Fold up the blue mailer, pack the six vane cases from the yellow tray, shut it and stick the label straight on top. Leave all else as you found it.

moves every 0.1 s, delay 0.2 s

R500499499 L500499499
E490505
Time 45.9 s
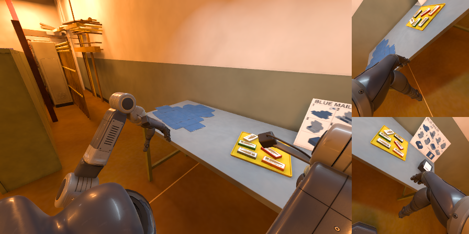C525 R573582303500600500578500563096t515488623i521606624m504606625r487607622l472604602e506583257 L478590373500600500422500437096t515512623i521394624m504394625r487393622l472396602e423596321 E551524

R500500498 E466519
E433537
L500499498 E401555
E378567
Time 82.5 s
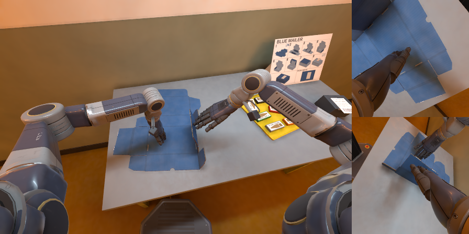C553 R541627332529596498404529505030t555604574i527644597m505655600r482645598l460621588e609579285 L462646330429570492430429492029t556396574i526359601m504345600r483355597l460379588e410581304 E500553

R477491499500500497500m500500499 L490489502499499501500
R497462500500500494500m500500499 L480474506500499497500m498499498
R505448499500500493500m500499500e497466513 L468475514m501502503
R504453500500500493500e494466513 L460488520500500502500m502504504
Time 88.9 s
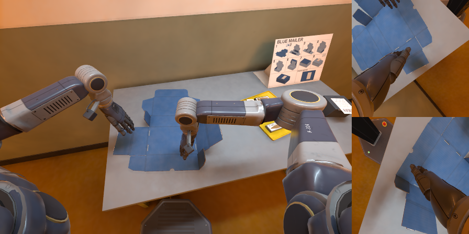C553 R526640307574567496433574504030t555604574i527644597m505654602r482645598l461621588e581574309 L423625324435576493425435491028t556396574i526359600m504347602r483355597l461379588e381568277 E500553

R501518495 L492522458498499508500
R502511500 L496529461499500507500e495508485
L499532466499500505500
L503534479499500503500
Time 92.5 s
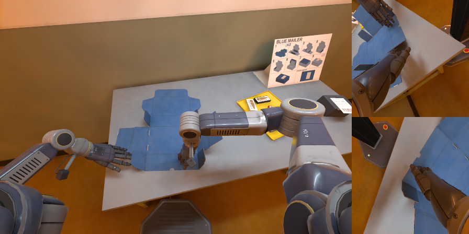C553 R526647304572570496430572504029t555604574i527644597m504653596r482645598l461621588e583578307 L423655300480598498403480489034t556396574i526359600m504336587r483355597l461379588e376587233 E500553

L531477500499500506500m500502504
Rm498508493 L536484501499500507500m501503504l500501500
L539494501499500507500m501503504
Rm498508493 L538504501499500507500m501502504
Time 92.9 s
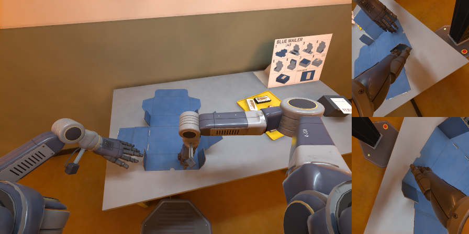C553 R526646304572570496430572504029t555604574i527644597m504653598r482645598l461621588e583578307 L436645301470595497405470489032t556396574i526359600m504340593r483355597l461379588e375582247 E500553

L533516500500500505500m500502503l499496495
R500503501m498508492 L525519500500500503500m500502503
R499488505m497507492 L507494500500500502500m500501501
R497474513 L489463500500500502500m500501502
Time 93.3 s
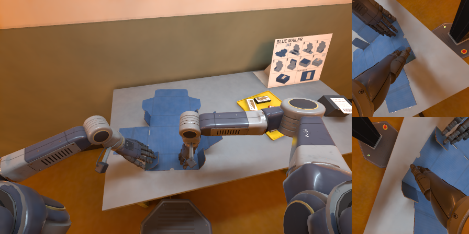C553 R526646304571570496430571504030t555604574i527644597m505654600r482645598l461621588e583578307 L450650301462593496408462489030t556396574i526359600m504344598r483355597l461380589e379587263 E500553

R498477527m501498504e491483508 L477451500500500503500m500502502e488468495
R499490539m502494509e491487507 L472454502499500504500m500502503e489467494
R500497546e490492506 L464468509499500507500m500502502e491471493
R501501546m501496505e490496505 L455483516499500510500
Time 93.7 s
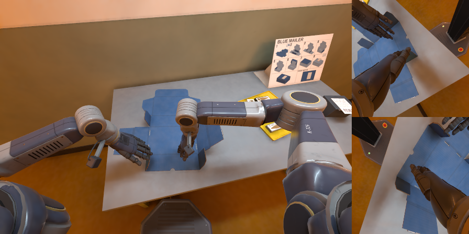C553 R526638315574567495433574504032t555604574i527644597m503658597r482645598l461621588e581573310 L442632302459591495410458489029t556396574i526359600m504345601r483355597l461379588e376576262 E500553

R501511535 L450490519498500512500m500501501
R500519521501500500500 L449491520498500512500
R501520508 L450491519499500512500
R502516501 L451493519499500512500e499484502
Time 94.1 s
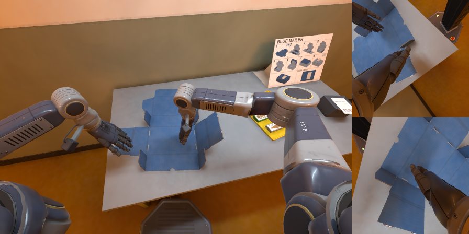C553 R525642330574567495433575504030t555604574i527644597m504654602r482645598l461621588e576573311 L421626309445583493418444490029t556396574i526359600m504346602r483355597l461379588e374567259 E500553

R502509499 L454501522499500512500e502485510
L460512527499500513500
L474528529499501512500
L488540527499501509500
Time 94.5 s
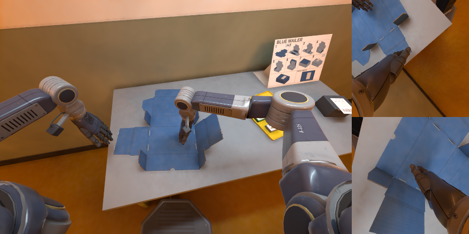C553 R525646332572569496431573505029t555604574i527644597m505653603r482645598l461621588e577576311 L399627320431571492429430491029t556396574i526359600m504347602r483355597l461379588e374562263 E500553

L499543517499500506500
Rm498502497 L504539507500500503500
L505524502
Rm498503496
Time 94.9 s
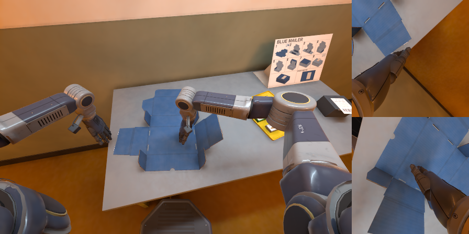C553 R525646332572570496430572504029t555604574i527644597m506652604r482645598l461621588e578576310 L396644328424564490436423493028t556396574i526359600m504347602r483355597l461379588e378570272 E500553

Rm498502498
hold
L502502500
R501506499m498503497l500499500 L506502500m499499498e502498505
R501507498 L511502500
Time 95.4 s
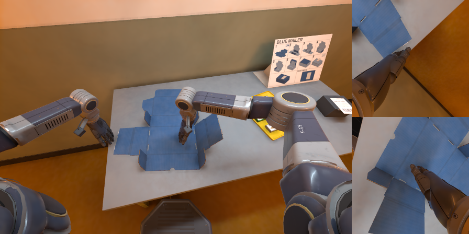C553 R525646332572570496431572504029t555604574i527644597m505652603r482645598l461621588e577576311 L397645328424565491436424493028t556396574i526359600m505348603r483355597l461379588e379571272 E500553

R502508498m498504496 L515502500m498497496
Rm498505495l499504495 L514502500500500500500m499497497
L507504500500500497500m499497497
Rm497506492 L501507500500500493500m500496496
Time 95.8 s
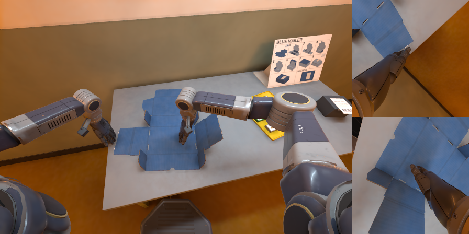C553 R525646332571570497430571505029t555604574i527644597m505652604r482645598l461618591e578576311 L401646329424565491435424492027t556396574i526359600m504350605r483355597l461379588e379571275 E500553

Rm497505494 L498509500501500491500m499494493
Rm497505493 L498510499501500490500m499493492
Rm497505493 L498511499501500490500m499491491
L499511500501501491500m499490489
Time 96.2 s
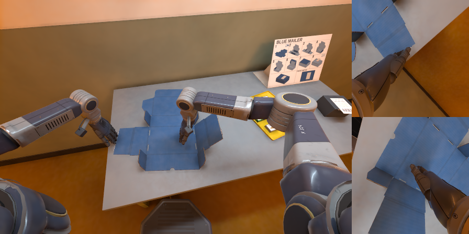C553 R525646332571570497430571505029t555604574i527644597m505652604r482645598l461620589e578576311 L400648329432573492428432491025t556396574i526359600m505353608r483355597l461379588e378575270 E500553

Rm497506492 L500511500500501491500m499489488
L501512499500500491500
L500512499500500491500m499488486
L501512499500501491500m499487485
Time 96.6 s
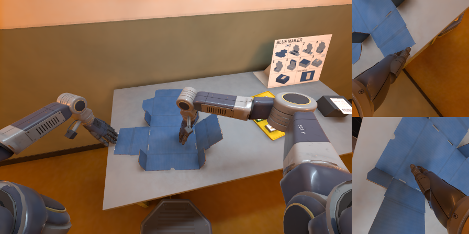C553 R525646333571570497430571505029t555604574i527644597m505652604r482645598l461620588e578576311 L398651329444583494418444490025t556396574i526359600m505354609r483355597l461379588e377579263 E500553

Rm497507491 L501512500500501491500m499486484e501509494
R501507499 L502512500501500491500m499485483e501508495
L503511500501500492500m499485482
Rm496508491 L504511500500501492500m499486481
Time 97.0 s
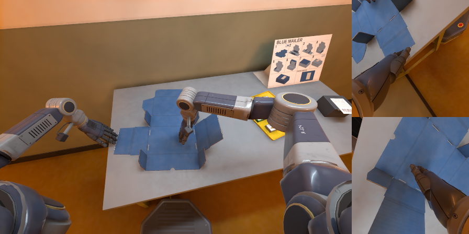C553 R526646332571570497430571505028t555604574i527644597m505651603r482645598l461620588e579576311 L396655328458591495410458489026t556396574i526358600m504352607r483355597l461379588e377583259 E500553

L504511500500501491500m499485479
Rm496508490 L504511500500501490500m499485478l500501500
Rm496507490 L505510501500501491500i501497496
Rm496508489 L507508501501501492500
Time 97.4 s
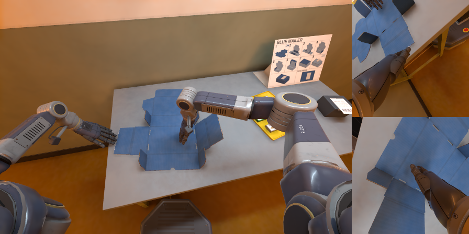C553 R526646333571570497430571505029t555604574i527644597m505652604r482645598l461620588e579576311 L394659328471596497405471488027t556396574i526358600m504349605r483355597l460379588e378587256 E500553

Rm496508489 L513500501500501494500m499487480l499496495
Rm496508488 L521489501m499488482
L525476502i500497496m500487482
Rm497504494 L520467501500501501500m501494490e494485500
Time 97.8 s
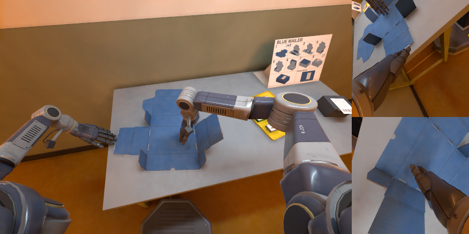C553 R526646332571570497430571504029t555604574i527644597m504652604r482645598l461621588e579576311 L395661328481598498403481488028t556396574i527358599m503348605r483355597l461381590e380589256 E500553

Rm497502495 L520461500m501497494e493481500
Rm497505491 L525458500i500498497m501497494e494482503
Rm497502495 L532459501500500500500m501502503e496484507
Rm498505490 L538463501500500501500m501500500e498485512
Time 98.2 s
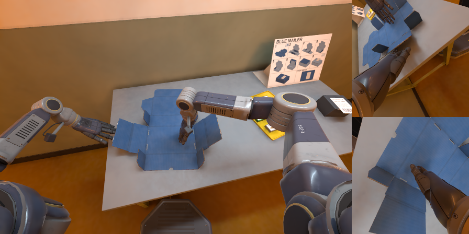C553 R525647332571570497430571504030t555604574i527644597m504654601r482645598l461621588e578576310 L405646328481598498403480489034t556396574i526358599m504336587r483355597l461380588e376582255 E500553

Rm498502495 L542468501500500502500i501497496m501502502e500485517
Rm498503492 L545474501499500502500m501502503e502485522
Rm498504491 L549482502499500503500m500503504
L551489501500500504500i500498497m500502502
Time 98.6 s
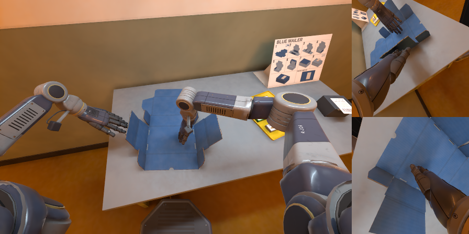C553 R525646332571570497430571504030t555604574i527644597m504654599r482645598l460621588e578576310 L421630328478597498403478489032t556396574i527358599m505340594r483355597l461379588e376575263 E500553

Rm498505494 L552497501500500504500m500502500
Rm498505496 L552505501500500503500i500497496m500502501e518498537
Rm499505497 L550514501500500503500i500497496m500500498e520500536
R501501498m499504497 L544516501500500503500m500498496e522503533
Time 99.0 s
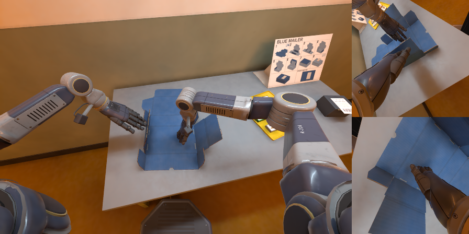C553 R525646332572570496430572504030t555604574i527644597m504654596r482645598l460621588e578576310 L444627329472596497405472489029t556396574i527358599m505346601r483355597l460379588e381573277 E500553

R502481498499500498500m499504497 L524492500499500504500i500498498m499497495e514491523
R503457499499500501500 L504462500499500505500m499496495e506474514
R505443497500501504500m501498504 L495447498500500506500i500498497m499500500e501466508
R505443495501500507500m501497505e518475495 L495450500500501505500i500498498m500499501e503470508
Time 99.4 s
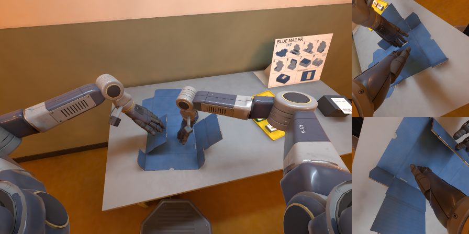C553 R526641331571570496430571504032t555604574i527644597m503658594r482645598l460621588e580571309 L458626329466594496407465489030t556396574i526357598m504345598r483355597l460379588e387567287 E500553

R503449490503499513500e526482488 L506472520499502496500i500500499m500501503e510492513
R500457486505498519500m501497505e534493480 L517495542499502487500i500501501m500503504e516512518
R498473482507496524500 L522507551499503483500e521522520
R495487479508495526500l500499500 L521507548500503483500
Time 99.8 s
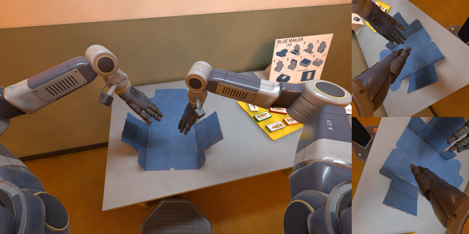C553 R527618329558581500419558505030t555604574i527644597m504655599r482645598l460621588e592564305 L458610336467594496406467491031t556396574i527356596m504344599r483355597l460379588e392563293 E500553

R494495475509496527500 L513504528501502489500
R494497476509496525500 L504501508
R496498484505497516500l499504495
R498499494
